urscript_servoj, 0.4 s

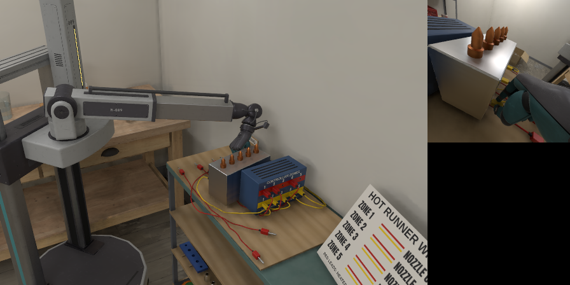R joints -35 83 310 -32 -109 155, 705 319 918, 27 -14 -95, -45 -89 1, 0, tips 12 45 120, 15 66 123, 7 33 70, -8 29 64, -17 31 56. Torso joints 704. Base. Camera 1206 -1182 1884, -35 80 -48, 92 40 1
servoj([-0.6146, 1.4426, 0.310, -0.5560, -1.8971, 2.6981])
rq_move(255)
set_thumb([0.012, 0.045, 0.120])
set_index([0.015, 0.066, 0.123])
set_middle([0.007, 0.033, 0.070])
set_ring([-0.008, 0.029, 0.064])
set_little([-0.017, 0.031, 0.056])
set_torso([0.704])
set_base([0.000, 0.000, 0.0000])

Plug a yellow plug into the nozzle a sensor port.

servoj([-0.6122, 1.4402, 0.311, -0.5614, -1.8871, 2.6948])
rq_move(254)
set_thumb([0.022, 0.081, 0.094])
set_index([0.026, 0.017, 0.097])
set_middle([0.007, 0.032, 0.070])
set_ring([-0.008, 0.029, 0.063])
set_little([-0.017, 0.031, 0.057])
set_base([0.000, 0.000, 0.0003])
